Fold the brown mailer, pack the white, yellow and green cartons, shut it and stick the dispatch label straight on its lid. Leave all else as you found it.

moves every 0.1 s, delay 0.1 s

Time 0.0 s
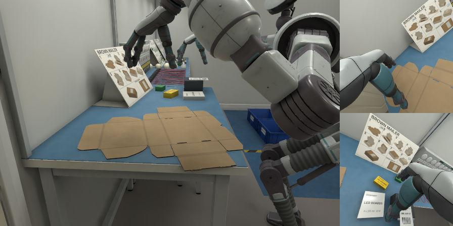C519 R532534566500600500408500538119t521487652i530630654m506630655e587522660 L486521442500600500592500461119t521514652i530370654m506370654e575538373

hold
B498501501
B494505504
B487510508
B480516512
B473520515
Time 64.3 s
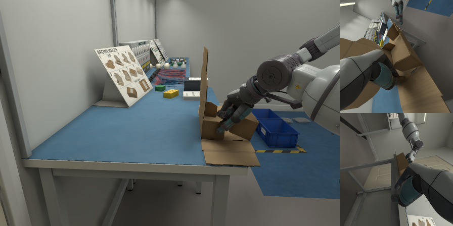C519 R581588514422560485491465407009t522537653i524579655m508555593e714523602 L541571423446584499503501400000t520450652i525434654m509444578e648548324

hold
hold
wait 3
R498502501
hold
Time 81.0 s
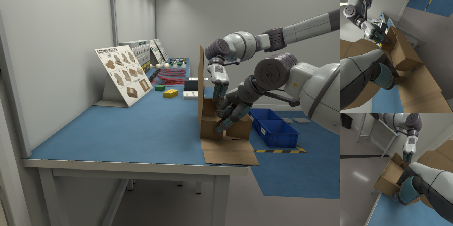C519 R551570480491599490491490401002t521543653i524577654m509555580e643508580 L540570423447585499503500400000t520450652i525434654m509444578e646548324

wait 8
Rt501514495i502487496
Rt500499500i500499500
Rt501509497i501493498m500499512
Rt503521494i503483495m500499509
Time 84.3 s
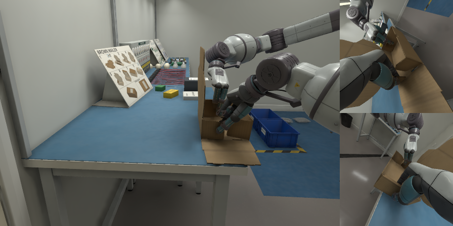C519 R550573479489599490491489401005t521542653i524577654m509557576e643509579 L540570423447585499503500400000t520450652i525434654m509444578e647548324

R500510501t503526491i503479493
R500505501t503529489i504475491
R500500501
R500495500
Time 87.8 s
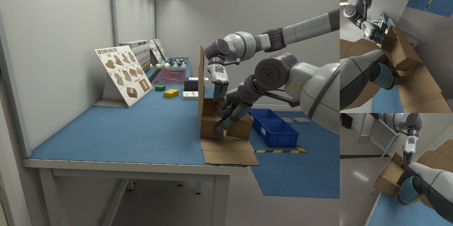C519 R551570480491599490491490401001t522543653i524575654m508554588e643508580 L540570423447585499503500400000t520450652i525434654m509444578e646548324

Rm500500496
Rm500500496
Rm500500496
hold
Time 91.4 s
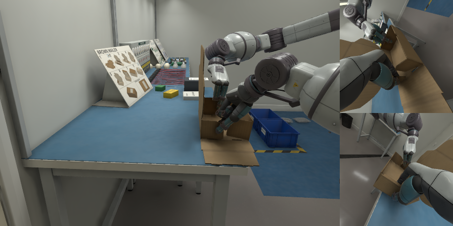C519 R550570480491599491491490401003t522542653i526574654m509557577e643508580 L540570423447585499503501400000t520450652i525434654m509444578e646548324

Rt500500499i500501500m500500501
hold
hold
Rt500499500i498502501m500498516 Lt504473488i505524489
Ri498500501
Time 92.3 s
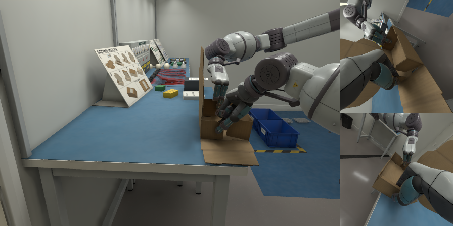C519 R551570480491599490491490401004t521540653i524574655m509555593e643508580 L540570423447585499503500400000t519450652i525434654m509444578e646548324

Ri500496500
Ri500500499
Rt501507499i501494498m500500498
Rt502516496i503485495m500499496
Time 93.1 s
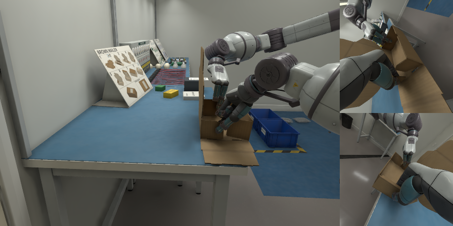C519 R550570480491599490491490401000t523545652i528568654m509554588e643508580 L540570423447585499503500400000t519450652i525434654m509444578e646548324

Rm500500496
Rt503523491m500500496
hold
Rm500500496
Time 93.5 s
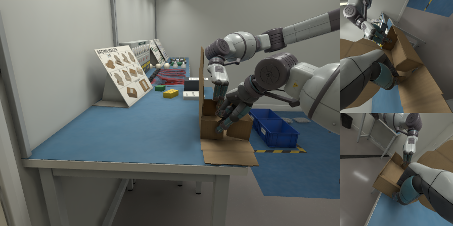C519 R551570480491599491490490401000t522545652i525568654m509554583e643508580 L540570423447585499503500400000t519450652i525434654m509444578e646548324

hold
R500500499
R501499499m500502499
hold
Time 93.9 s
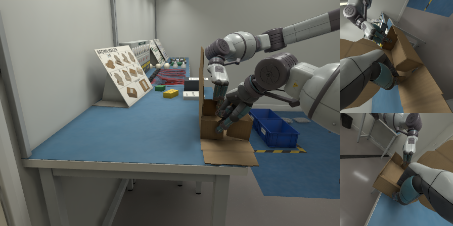C519 R551570480491599491491490401000t522545652i525568654m509554579e643508580 L540570423447585499503500400000t519450652i525434654m509444578e646548324

hold
hold
R500504500t502518493i503481492
R500508500t502515495i503484494
R500511500t501513496i502486495
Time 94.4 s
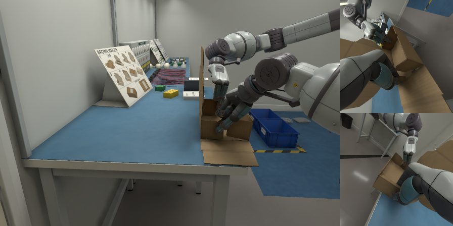C519 R551570480491599490491490401000t522545652i525568654m509556579e643508580 L540570423447585499503500400000t519450652i525434654m509444578e646548324

R500514500t501511497i502487496
R500518500t501510497i502488496e500504498
R499519500t502509497i502489496
R499518501i502490496
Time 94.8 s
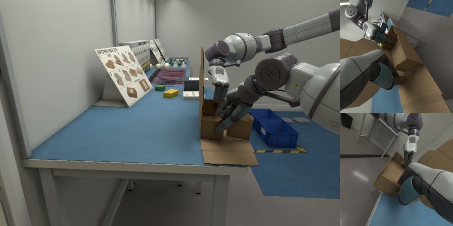C519 R551572479490599490491489401000t521544652i525568654m509557578e643509580 L540570423447585499503500400000t519450652i525434654m509444578e646548324

R500521501t501510498i501491497
R500521502i501492497
Rt501510497
hold
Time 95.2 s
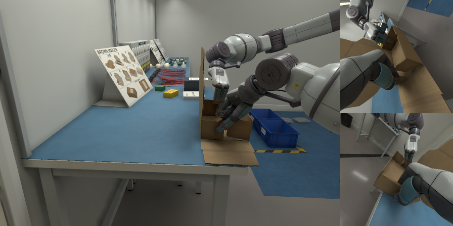C519 R551573479489599490491489401000t521542653i525567653m509557576e643509579 L540570423447585499503500400000t519450652i525434654m509444578e647548324

Ri501493498
hold
hold
R500513502
R500507502
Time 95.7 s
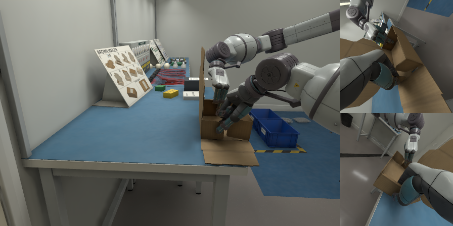C519 R551573479489599491491490401000t522542652i525566654m509557576e643509579 L540570423447585499503500400000t519450652i525434654m509444578e647548324

R500501501
R500496501t501508498i501495498m500499502
R500496500t500502499i500498499m500501500
Rt500499500i500499500m500501499
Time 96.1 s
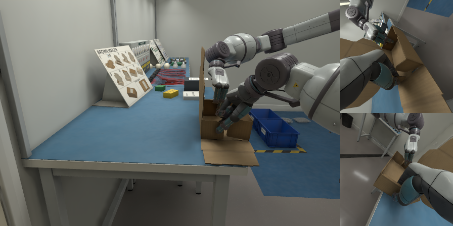C519 R551572479491599491491490401000t521542652i525568654m509557578e643509580 L540570423447585499503500400000t519450652i525434654m509444578e647548324

R500499500t500499500i500500499
Rt500499500i500500499
Rt500499500i500501500
Rt500497500i499504501m500499501
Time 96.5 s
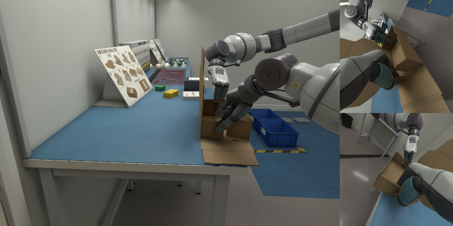C519 R551571479491599490491490401003t521540653i525569654m509557577e643509580 L540570423447585499503500400000t519450652i525434654m509444578e647548324

Rt500493500i498512500m500501504
Rt500493500i498512500m500499506
Rt500496501m500498507
R499498500501500500500m500497510
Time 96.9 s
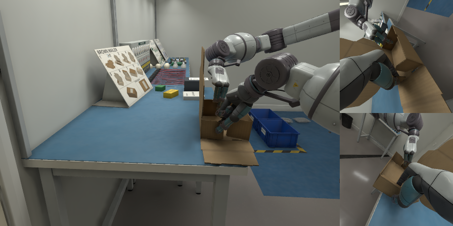C519 R551571479491599490491490401015t521533653i523580654m509557582e643509580 L540570423447585499503500400000t519450652i525434654m509444578e647548324

R499481498505500499500t500498501i499504501e491483500
R498463494510500500500m500501504e484470498
R496457485509500505500t500496500i499505500m500500503
R496469474505500510500t501500500i500500499
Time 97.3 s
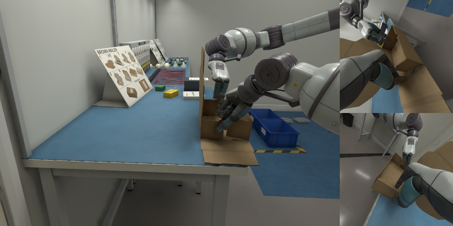C519 R550562478490600499491498400019t521531654i522585655m509555590e638500579 L540570423447585499503500400000t519450652i525434654m509444578e646548324

R495489463502500510500t501497500i500503500
R494505458501500508500t501499499i500501500
R495520464500500505500t500496499i499505500e485509481
R497528476500500503500t500494500i499506500 Lt504480492i503518492
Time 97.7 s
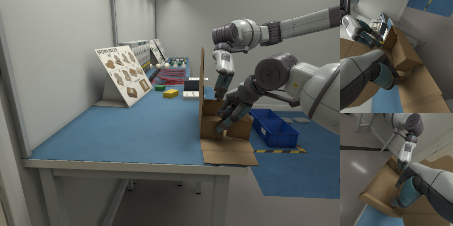C519 R548558464478598502491500400022t522528653i522587655m509554592e633501573 L540570423447585499503500400000t519450652i525434654m509444578e646548324

R498533488 Lt501493498i501506498
R500535494 L500500501t500501500i500499500
R499532498 L503495500
R500526499 L506488499i500501500
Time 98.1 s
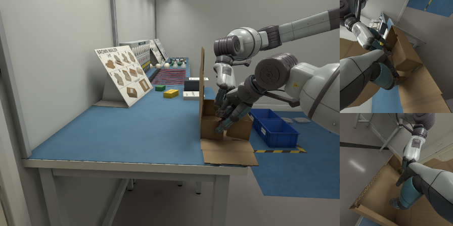C519 R547571459477597502491500400030t521523653i522593655m509554592e632508569 L540570423447585499503500400000t519452653i525432655m509444578e646548324

R500522499 L508482498i500501500
R501520499e501506497 L510481497t501500500i500499500
R501515500 L513477489t501505499i500495499m500500502
L515476478502502499500t501502500i500498499m500502504
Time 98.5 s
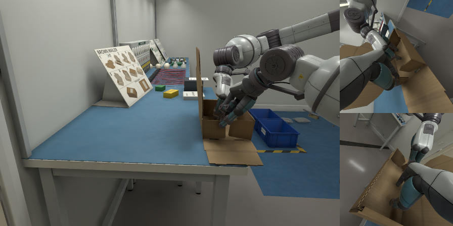C519 R547577458476597502490500400031t521522653i522592654m509554592e632509568 L544563422447585498503500400000t519453653i525431655m509444578e647545321

L515485463506506499500t501504500i499496500m500503505
Rt501501500i500501500 L515497452510509499500t501504501i499496501m500503506
L517508447511508500500t501507501i499493501m500500508
L519513447510506502500t501503500i500497500m500499507
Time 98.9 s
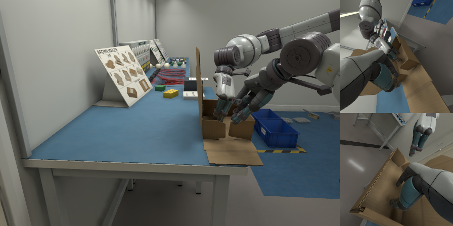C519 R547577458475597502490500401031t521522653i522592654m509554592e632509568 L551558407447584510495509401001t520458653i524426655m509448585e660538305

Ri500502501 L521518450508503503500t501505500i500496500
L522522453507500504500t501501500i500499500m500499503
L524528462507499507500t500504500i499496500e554480469
L526533471508498510500t500501500i499500500m500499502e551473470
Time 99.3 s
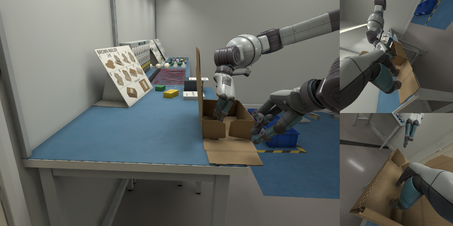C519 R547577458475597502490499401031t521522653i522592655m509554592e632509569 L560564389444580521491520402008t521462653i524421655m509446592e682532291

Rt502502501 L524538481510497513500e548483480
L520542489510496514500i500501500e547509498
Ri500503500 L510547495508495511500e539537517
R500515501t502502500 L499545499506496508500e528549529
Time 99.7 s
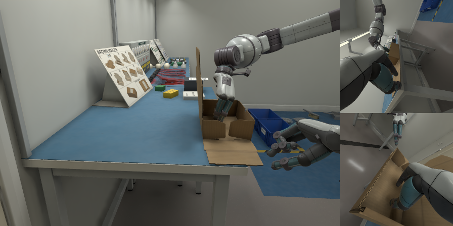C519 R547577458475597502490500401031t521522654i522593655m509554592e632509568 L569578382430565528491531405010t521463653i523421655m509445593e700534289

L494530500
L495512500501499502500
Ri500502501
Rt503502500
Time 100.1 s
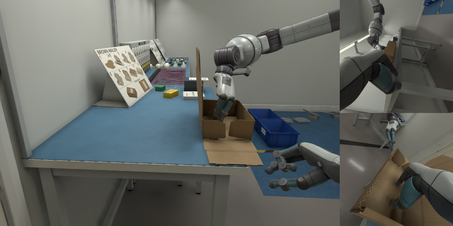C519 R547577458476597502490500400031t521523653i522593654m509554592e632509568 L568588382426560529491535407010t521463653i523421655m509445593e704543295

hold
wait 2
Ri500503501 L498501500
hold
hold
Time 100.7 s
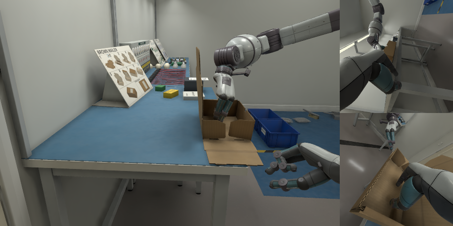C519 R547577458475597502490499400031t521523653i522593655m509554592e632509569 L568588382426560529491534406010t521463653i523421655m509445593e703543295

Ri500503500 L498501500
hold
Rt504502500
L492501501
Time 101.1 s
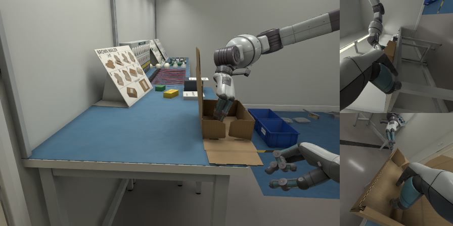C519 R547577458475597502490500400031t521523653i522593655m509554592e632509569 L568588382426560529491534406010t521463653i523421655m509445593e703543295

L482500502
L475496502
L476491502501500499500
L484485501503501498500e485496499
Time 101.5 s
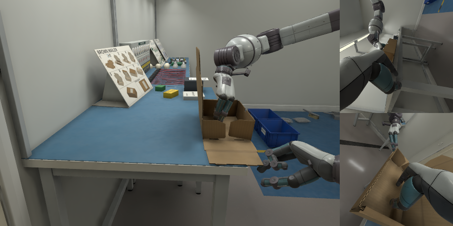C519 R547577458476597502490499400031t521523653i522593655m509554592e632509569 L561586383426560529491535407010t521463653i523421655m509445593e697544297

L492477501505501498500e492492495
L496468503507501497500
L497461508509502495500
L497458514510503492500
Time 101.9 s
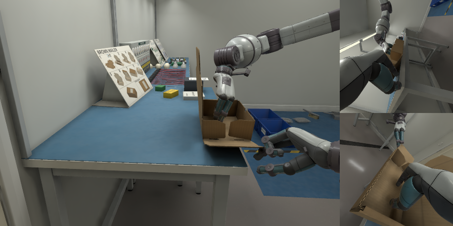C519 R547577458475597502490500400031t521523653i522593655m509554592e632509568 L559573384429561536491543410009t521463653i524422655m509445593e694541295

L498460523509504491500e480486493
L497464530507505491500i499498500e474485495
Rt504503501 L497470534505506490500e469487498
Ri500503501 L495475538503506490500e465490503
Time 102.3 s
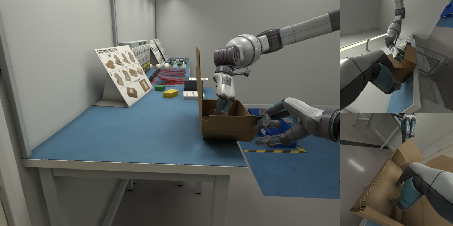C519 R547577458475597502490500400031t521523653i522593655m509554592e632509568 L560558396440565546492553416010t521463653i523422655m509445593e684535293

L494480542501506490500e461492507
L491485542500507489500e456494512
L486492537499508487500i500498500
L482499530496509487500t500501500i499497500
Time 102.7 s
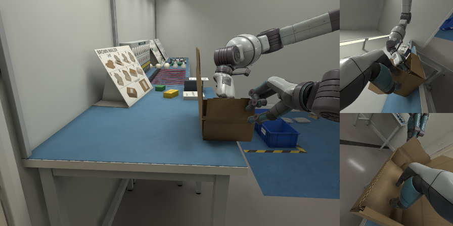C519 R547576458475597502490500400030t521523654i521593655m509554592e632509568 L558552412455573551492554416010t521463653i523421654m509445593e667533297

Rt505502500i500503500 L479505524493508487500i499497501
L478509518489507487500t500502500i499496501
L479512514487507487500i499495501
L480514509486506488500i499494500
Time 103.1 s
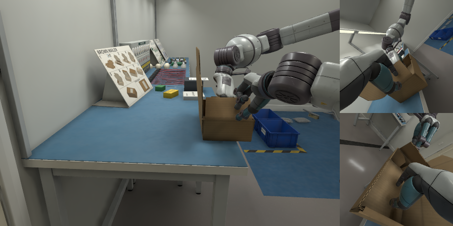C519 R547577458475597502490500400030t521523654i522593655m509554592e632509568 L551555420475586545492544411012t521465653i523420655m509445593e648530307

Rt505502499 L482516505486505489500
L484516503485504491500
L486516502482502493500
L490518503482501495500t500498500i500503500e473483515
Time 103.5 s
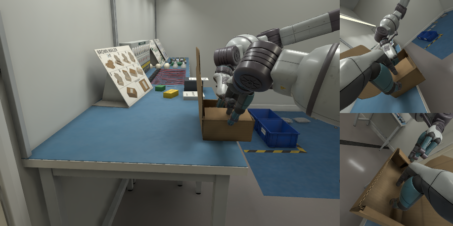C519 R547577458475597502491499400031t521523653i521593654m509554592e632509568 L546560421489596527491526404015t521465653i522414655m509445593e634525315

L494520502485501496500i500505500
Rt505502501 L497525500489500497500t500498500
Rt502502500i500498500 L498530499493500498500i500502500
Rt501505500i501494500m500500497 L499522499t501496499i501506499m500500498
